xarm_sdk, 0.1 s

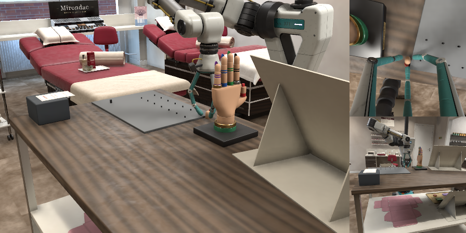R 364 -103 881, 0 0 -100, -38 -92 0, 34, tips 0 -23 199, 20 11 199, -20 11 199. Base. Camera 1196 757 1285, -59 -74 -33, -78 63 -2
arm.set_servo_cartesian([363.6, -103.3, 880.9, 180.0, 0.1, -22.6])
arm.set_gripper_position(163)
arm.move_thumb(0.0, -23.3, 199.4)
arm.move_index(19.9, 11.3, 199.2)
arm.move_middle(-20.4, 11.4, 199.2)
base.move(0.0, 0.0, 0.0)

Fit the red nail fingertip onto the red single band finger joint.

arm.set_servo_cartesian([363.8, -103.7, 878.9, 180.1, 0.1, -22.5])
arm.move_thumb(0.0, -22.3, 199.4)
arm.move_index(19.2, 10.7, 199.2)
arm.move_middle(-20.5, 11.4, 199.1)
base.move(0.1, 0.1, 0.0)
